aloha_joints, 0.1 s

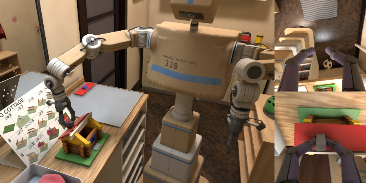R joints 92 33 -126 38 -68 41 -90, 472 -425 160, -4 22 -97, -98 -19 0, 15, tips 0 -15 145, 0 17 146. L joints 109 41 -104 110 -84 13 -20, 374 290 267, 0 0 -100, 100 4 0, 24, tips 0 20 146, 0 -20 147. Torso joints 582. Base. Camera 1113 279 841, -78 -41 -48, -48 88 3
[1.911, 0.724, -1.813, 1.916, -1.469, 0.220, -0.356, 0.19, 0.000, 0.020, 0.146, 0.000, -0.020, 0.147, 1.612, 0.573, -2.199, 0.670, -1.179, 0.711, -1.578, 0.12, 0.000, -0.015, 0.145, 0.000, 0.017, 0.146, 0.582, 0.000, 0.000, 0.000]

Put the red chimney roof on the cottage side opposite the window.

[1.911, 0.724, -1.813, 1.916, -1.469, 0.220, -0.356, 0.19, 0.000, 0.020, 0.146, 0.000, -0.021, 0.146, 1.610, 0.586, -2.183, 0.689, -1.180, 0.692, -1.574, 0.00, 0.000, 0.017, 0.126, 0.000, -0.030, 0.112, 0.582, 0.000, 0.000, 0.000]
